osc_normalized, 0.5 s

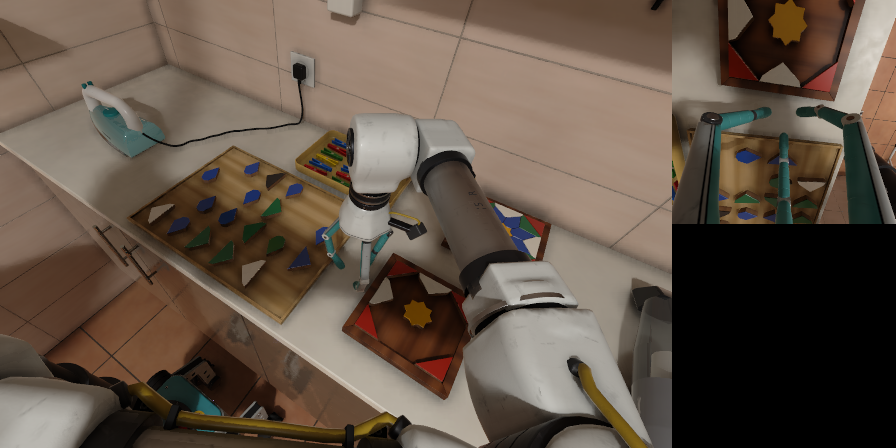R 456 -309 70, 0 0 -100, -92 39 0, 43, tips 0 -29 199, 24 14 199, -24 14 200. Base. Camera 144 -430 598, 56 31 -76, 54 -84 5

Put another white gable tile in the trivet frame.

[-0.149, 0.762, 0.009, 0.000, 0.000, 0.385, 0.50, 0.000, 0.000, 0.000, 0.000, 0.000, 0.000, 0.000, 0.000, 0.000, 0.000, 0.000, 0.000]
